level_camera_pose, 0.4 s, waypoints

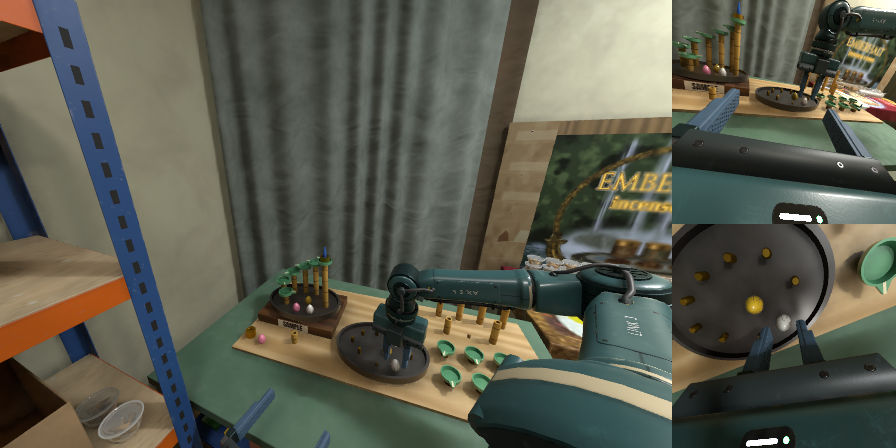R 143 467 411, 0 100 1, 85 0 -52, 32. L -70 417 251, 54 -7 84, 84 0 -54, 110. Base. Head -38 18. Camera 529, 0 31 95, 100 0 0
R536617353500600501585500448032 L482604313554493584584500446110 B500500500 E500500

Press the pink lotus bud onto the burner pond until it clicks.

R532604354500600500586500449028 L482604313553493584585499447110
